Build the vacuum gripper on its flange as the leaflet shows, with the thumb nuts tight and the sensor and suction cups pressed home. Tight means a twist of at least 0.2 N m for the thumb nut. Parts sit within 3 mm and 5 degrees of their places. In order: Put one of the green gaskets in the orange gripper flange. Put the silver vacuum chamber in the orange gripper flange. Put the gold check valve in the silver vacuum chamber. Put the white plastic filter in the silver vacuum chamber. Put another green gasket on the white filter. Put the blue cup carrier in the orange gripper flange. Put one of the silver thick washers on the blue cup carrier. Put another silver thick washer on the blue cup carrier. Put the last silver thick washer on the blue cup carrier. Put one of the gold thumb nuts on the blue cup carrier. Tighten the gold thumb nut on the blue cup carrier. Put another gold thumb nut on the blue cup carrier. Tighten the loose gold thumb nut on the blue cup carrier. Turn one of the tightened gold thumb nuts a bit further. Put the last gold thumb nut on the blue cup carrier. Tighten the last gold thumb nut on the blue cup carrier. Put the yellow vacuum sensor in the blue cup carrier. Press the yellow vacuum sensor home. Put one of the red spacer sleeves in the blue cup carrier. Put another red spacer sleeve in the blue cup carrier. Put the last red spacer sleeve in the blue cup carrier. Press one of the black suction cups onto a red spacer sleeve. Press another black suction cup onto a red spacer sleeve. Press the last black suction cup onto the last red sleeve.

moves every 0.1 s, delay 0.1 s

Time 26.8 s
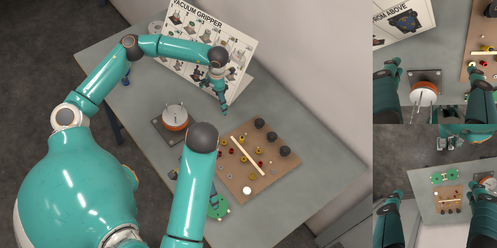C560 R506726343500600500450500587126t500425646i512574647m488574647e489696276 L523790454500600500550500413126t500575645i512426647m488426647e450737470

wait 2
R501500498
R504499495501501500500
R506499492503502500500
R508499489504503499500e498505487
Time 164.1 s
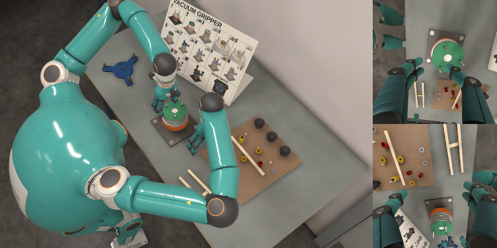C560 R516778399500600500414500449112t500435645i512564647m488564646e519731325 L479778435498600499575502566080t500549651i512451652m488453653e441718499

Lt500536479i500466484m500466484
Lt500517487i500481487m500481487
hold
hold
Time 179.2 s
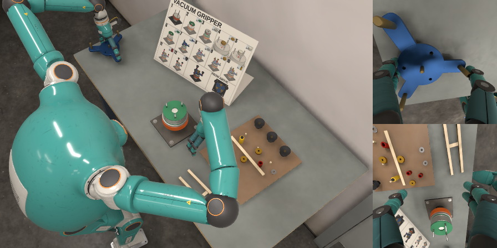C560 R515778399500600500414500449112t500435645i512564647m488564646e519731325 L411813537510599486555483418126t500572646i512424645m488424645e343729514

L514498480500497500500
L518498476500496500500t500481505m500521506
L519497474500496500500
L519497474500496500500
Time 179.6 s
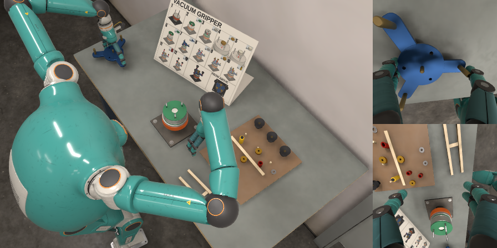C560 R516778399500600500414500449112t500435645i512564647m488564646e519731325 L418812528510599487560484421126t500572646i512424645m488424645e344729514

L519497474500495500500
L519498474500495500500
L520497474500496500500
L519497474500496500500
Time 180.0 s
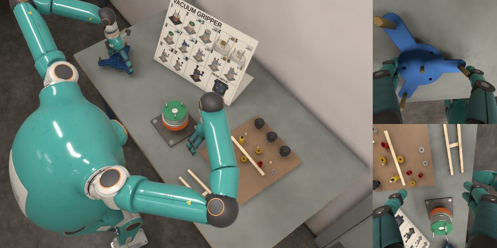C560 R515778399500600500414500449112t500435645i512564647m488564646e519731325 L426812517511599488565484426126t500572646i512424645m488424645e348730517

L518497474500496500500
L518497474500496500500
L517497476500496500500
L515498480500497500500
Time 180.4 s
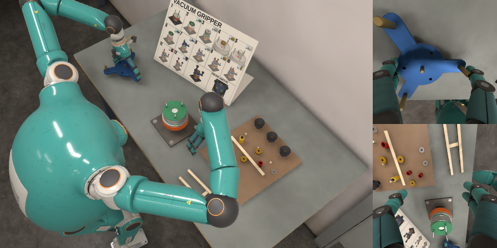C560 R515778399500600500414500449112t500435645i512564647m488564646e519731325 L433811507512599488569484429126t500572646i512424645m488424645e355733522

L512498484500498500500
L508498489500498500500
L504498494
hold
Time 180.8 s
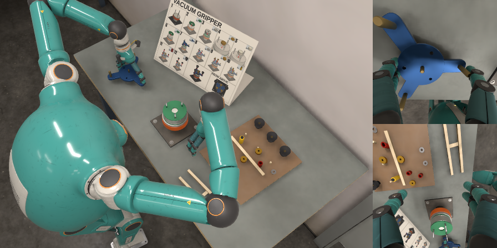C560 R516778399500600500414500449112t500435645i512564647m488564646e519731325 L439810499512599489572484432126t500572646i512424645m488425645e361735525

hold
hold
L503493497500499501500
L507485492
L511479488501498500500
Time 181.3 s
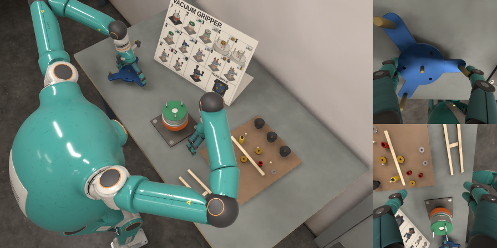C560 R516778399500600500414500449112t500435645i512564647m488564646e519731325 L439810499512599489572484433126t500572646i512424645m488425645e362735525

L512476486501497500500
L513475485500497501500
L513475485500497501500e519496504
L513475486500497500500
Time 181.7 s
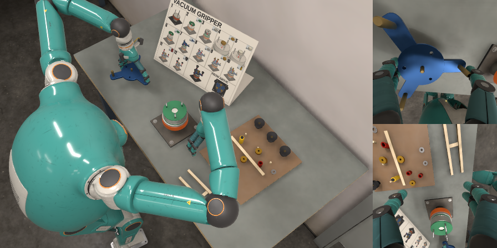C560 R515778399500600500414500449112t500435645i512564647m488564646e519731325 L444800493512599490575484436126t500572646i512425645m488425646e368735527

L513474486500497500500
L512474485500497501500
L513475485500497501500
L514476485500497500500
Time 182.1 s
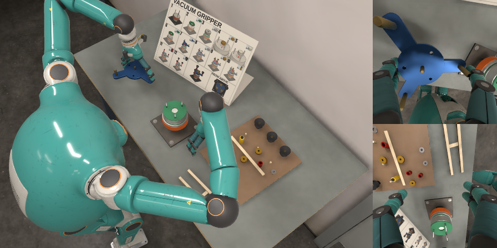C560 R515778399500600500414500449112t500435645i512564647m488564646e519731325 L449790488512599490577485439126t500572646i512425646m488425646e377733528

L515477483500497500500
L516480481500497500500t500482505i500522506
L518484479500496500500
L520489478500496500500
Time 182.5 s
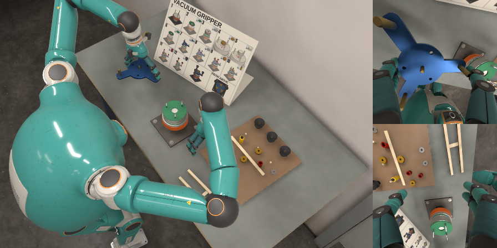C560 R516778399500600500414500449112t500435645i512564647m488564646e519731325 L455780481512599491580485442126t500572646i512425646m488425646e389731528

L521494477500496500500e535493494
L521497477500496500500
L521499476500497500500
L520502476500497501500
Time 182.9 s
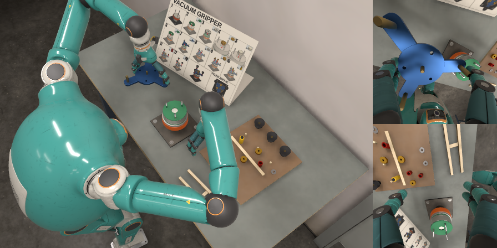C560 R516777399501600500414501449112t500435645i512564647m488564646e519729325 L465776470513599492584485448126t500572646i512425646m488425646e404728525

L521499476501497500500e533495487
Re501504500 L521499476501496500500
L521499476500496500500e530495484
L520500477500497500500
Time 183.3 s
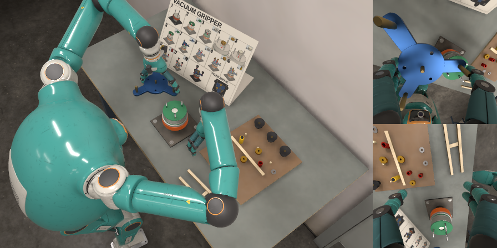C560 R516778400500600500414500449112t500435645i512564647m488564646e519730325 L474777459513599493587486452126t500572646i512425646m488425646e419728520

L520496477500497499500
L520500477500496501500
L521502478500496501500
L519504479
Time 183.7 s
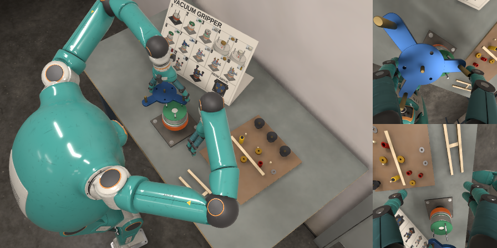C560 R515778399500600500414500449112t500435645i512564647m488564646e519731325 L483777449512599494589486457126t500572646i512425646m488425646e431726512

L516505481
L512504486
L508503490
L504502495
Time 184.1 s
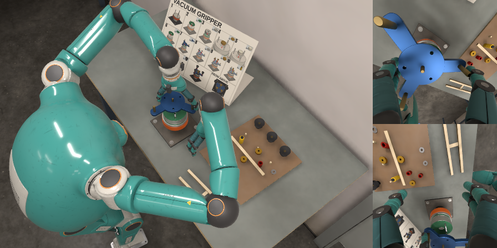C560 R516778399500600500414500449112t500435645i512564647m488564646e519731325 L490779441512599494590487459126t500572646i512425646m488425646e440727505

hold
hold
hold
L499501499500499499500
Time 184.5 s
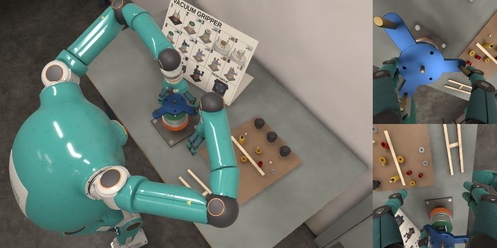C560 R516778399500600500414500449112t500435645i512564647m488564646e519731325 L491780440512599494590486459126t500572646i512425646m488425646e441728504

L498502498500499498500
hold
hold
L500499500
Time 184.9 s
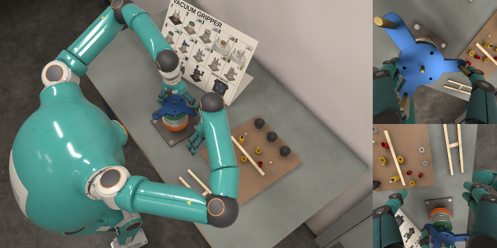C560 R516778399500600500414500449112t500435645i512564647m488564646e519731325 L490781439514599494590485460126t500572646i512425646m488425646e441728505

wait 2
L500500500
hold
L500500500
L500500500501501500500
L500501500
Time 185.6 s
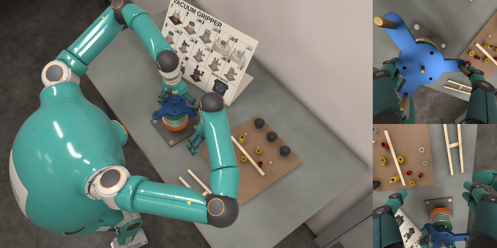C560 R516778399500600500414500449112t500435645i512564647m488564646e519731325 L491781439514599494590485460126t500572646i512425646m488425646e441728505

L500501500
L500502500
L500503500
L500503500
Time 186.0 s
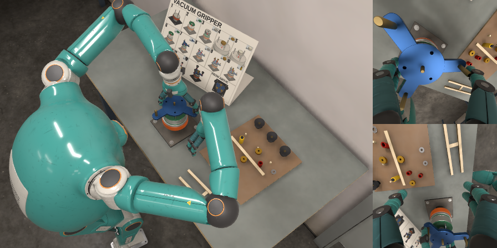C560 R516778399500600500414500449112t500435645i512564647m488564646e519731325 L491782439514599495590485459126t500572646i512425646m488425646e441728505

L499503500
L499503500
L500503500e499499500
Re499498499
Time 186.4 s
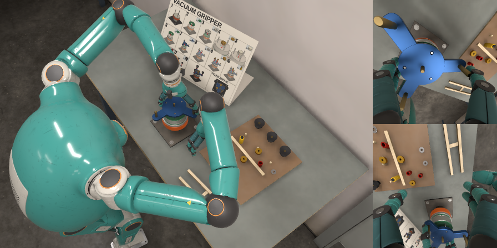C560 R516778399500600500414500449112t500435645i512564647m488564646e519731325 L490784439514599495590485459126t500572646i512425646m488425646e441729505

Le499498500
Re502505500
hold
L498507501t500482502i500511501m500511502
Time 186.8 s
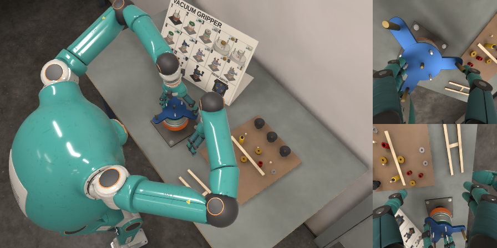C560 R516777400501600501414501449112t500435645i512564647m488564646e519729325 L491783439515599495590484459107t500563649i512439650m488438650e441728504

Lt500482501
L498503502
L497502502t500495500i500494499m500498499
L496500503t500512497i500478495m500483495
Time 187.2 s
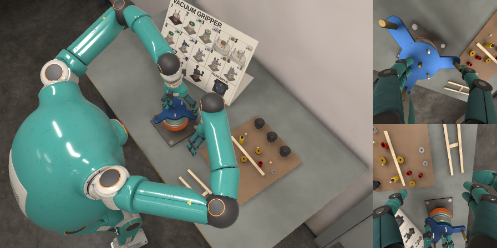C560 R516778399500600500414500449112t500435645i512564647m488564646e519731325 L492784439514599495590485458095t500559649i512449651m488444651e442729504

L496498503t500521494i500469491m500473491
L497496502t500522492i500475491m500476491
L499493500t500516493
L500488500t500507497i500494497
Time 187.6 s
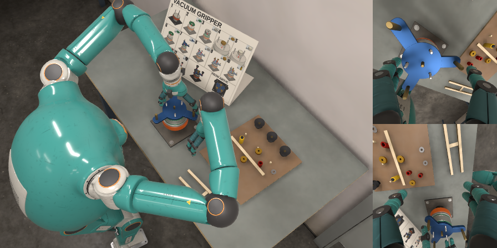C560 R515778400500600500414500449112t500435645i512564647m488564646e519731325 L490783440514599495590485459126t500577644i512423644m488423644e441728505

L499481503t500503499
L496477507499499500500
L491482512499494502500
L487490516500488503500t500499500
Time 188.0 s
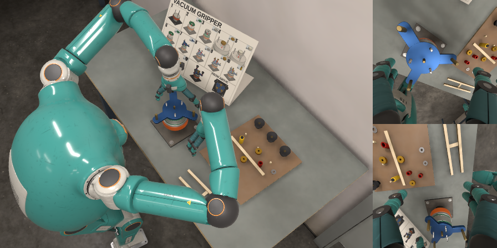C560 R516778399500600500414500449112t500435645i512564647m488564646e519731325 L490775441514599494590485459126t500585640i512417641m488417641e439725505

L485496519501485503500
L483500522500484504500
L482501523500483505500
L481501523500483505500
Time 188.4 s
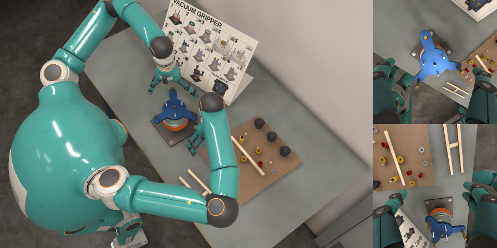C560 R516778399500600500414500449112t500435645i512564647m488564646e519731325 L484773449511599497597489478126t500584640i512417641m488417641e432723510

L482500523500483504500
L482500523500483504500e478496511
L482501523501483504500
L482501523501483505500
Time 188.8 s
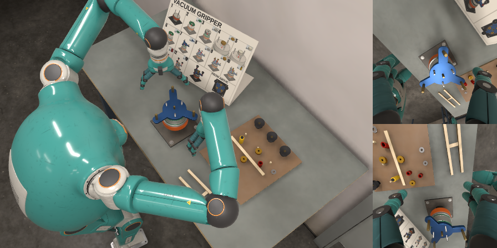C560 R516778399500600500414500449112t500435645i512564647m488564646e519731325 L475773459505600499600495504126t500584640i512417641m488417641e423722515

L481502525500483504500
L480506527500483503500
L479510529500483502500
L479512531500483501500
